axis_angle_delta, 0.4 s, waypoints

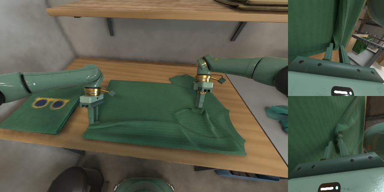R 499 -290 31, -66 7 -75, -75 7 66, 20. L 413 240 30, -65 6 -75, -75 7 66, 20. Base. Head 0 50. Camera 202 0 457, 64 0 -77, 0 -100 0

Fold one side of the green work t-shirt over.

right position: 4.0 -0.4 1.5; rotation: -0.13 -0.99 0.00 11.2
left position: 4.7 -0.5 1.5; rotation: -0.09 -0.99 -0.04 9.3
base: 0.0 0.0 0.0
